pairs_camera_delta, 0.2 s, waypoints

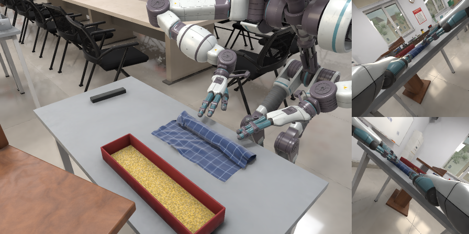R 156 -4 1118, -15 96 23, -43 14 -89, 35, tips 72 128 92, 38 177 120, 6 190 125. L 314 93 965, -34 85 41, 88 14 45, 34, tips 72 -128 92, 37 -174 124, 6 -189 126. Base. Camera 1363, -2 -84 -55

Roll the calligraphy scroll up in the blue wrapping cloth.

R: position x=+0 y=-3 z=-2 rotation rx=+0.1 ry=+0.0 rz=-0.2 grip=-1 thumb thumb_x=-1 thumb_y=+0 thumb_z=+0 index index_x=+0 index_y=-1 index_z=+0 middle middle_x=+0 middle_y=-2 middle_z=+2 | L: position x=+0 y=-4 z=-3 grip=-1 thumb thumb_x=+0 thumb_y=+0 thumb_z=+0 index index_x=+0 index_y=+1 index_z=+0 middle middle_x=+1 middle_y=+0 middle_z=+0 | base forward=+0 left=+0 turn_left=+0.0
